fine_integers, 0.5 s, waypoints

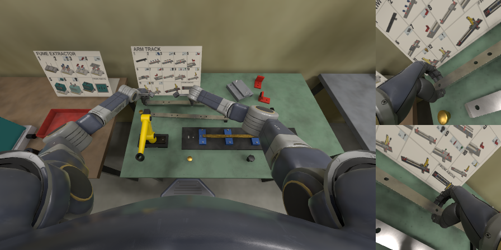R 640 -26 44, 0 0 -100, 100 -1 0, 23, tips 15 27 124, 24 64 126, 7 65 125, -10 42 56, -22 42 51. L 642 272 43, 0 0 -100, -100 0 0, 23, tips 15 -27 124, 24 -65 125, 6 -65 125, -10 -42 57, -22 -41 52. Base. Head 0 62. Camera 101 1 746, 47 0 -89, 0 -100 0
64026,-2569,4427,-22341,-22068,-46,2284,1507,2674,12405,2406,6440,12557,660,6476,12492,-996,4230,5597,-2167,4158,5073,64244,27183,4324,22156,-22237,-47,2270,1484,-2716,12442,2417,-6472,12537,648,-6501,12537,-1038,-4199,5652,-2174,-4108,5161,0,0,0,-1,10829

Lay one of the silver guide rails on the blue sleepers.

63965,-2586,6993,-22327,-22090,-75,840,1701,4646,11821,2221,5398,12250,609,5585,12140,-1047,4181,5659,-2104,4109,5152,64227,27182,6803,22146,-22251,-27,773,1698,-4783,11833,2253,-5447,12259,548,-5645,12145,-1012,-4187,5643,-2114,-4069,5189,14,-23,-1,7,10815
